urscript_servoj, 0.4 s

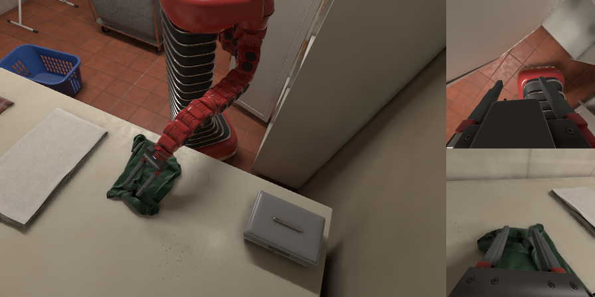R joints 110 26 19 7 -3 -16 -169, -529 -662 965, -78 -37 -51, -43 90 0, 50. L joints -6 4 -34 36 -88 -38 -50, 407 169 697, 0 0 -100, 0 -100 0, 80. Torso joints 567. Camera -451 -1032 1750, 29 45 -84, 92 -38 12
servoj([1.9169, 0.4615, 0.3341, 0.1147, -0.0583, -0.2842, -2.9424]) # right
rq_move(95) # right
servoj([-0.0980, 0.0765, -0.5964, 0.6254, -1.5367, -0.6697, -0.8698]) # left
rq_move(0) # left
set_torso([0.567])

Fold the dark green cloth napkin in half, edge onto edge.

servoj([2.1413, 0.4947, 0.2139, 0.0259, -0.3610, -0.1603, -2.7071]) # right
rq_move(121) # right
